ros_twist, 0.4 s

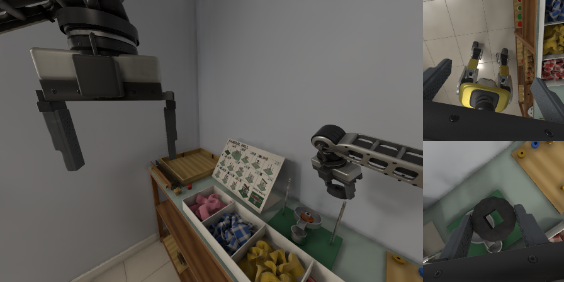R 387 -551 1101, -3 -49 -87, -100 5 0, 57. L 340 32 1315, 0 0 -100, 0 -100 0, 110. Base. Camera 129 -28 1393, 91 -28 -30, -29 -96 0

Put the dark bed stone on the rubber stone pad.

right_twist: {linear: {x: 0.132, y: 0.076, z: -0.143}, angular: {x: 0.00, y: 0.00, z: 0.05}}
right_gripper: {position: 0.047}
left_twist: {linear: {x: 0.000, y: 0.000, z: 0.000}, angular: {x: 0.00, y: 0.00, z: 0.00}}
left_gripper: {position: 0.110}
cmd_vel: {linear: {x: 0.000, y: 0.000}, angular: {z: 0.000}}
